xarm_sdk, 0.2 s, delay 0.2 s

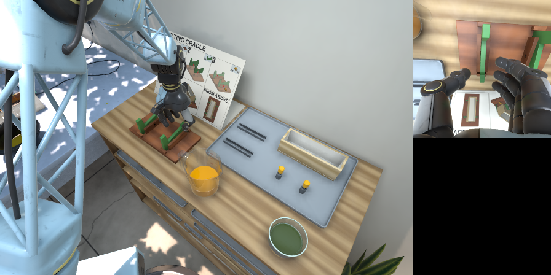R 610 -285 105, 3 2 -100, 80 60 3, 48, tips 0 -37 176, 30 35 178, 0 35 178, -30 35 178. Base. Camera -10 -265 756, 62 -13 -78, -25 -97 -4
arm.set_servo_cartesian([610.2, -284.7, 105.3, 178.2, 0.1, 126.5])
arm.set_gripper_position(270)
arm.move_thumb(0.0, -36.6, 176.0)
arm.move_index(30.3, 35.2, 178.1)
arm.move_middle(0.0, 35.2, 177.9)
arm.move_ring(-30.3, 35.0, 178.0)
base.move(0.0, 0.0, 0.0)

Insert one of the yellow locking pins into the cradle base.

arm.set_servo_cartesian([597.5, -306.6, 168.5, 179.6, 4.8, 125.7])
arm.set_gripper_position(337)
arm.move_thumb(0.0, -43.2, 176.0)
arm.move_index(30.3, 40.9, 178.0)
arm.move_middle(0.0, 40.9, 178.0)
arm.move_ring(-30.3, 40.0, 177.9)
base.move(0.2, 0.0, 0.0)
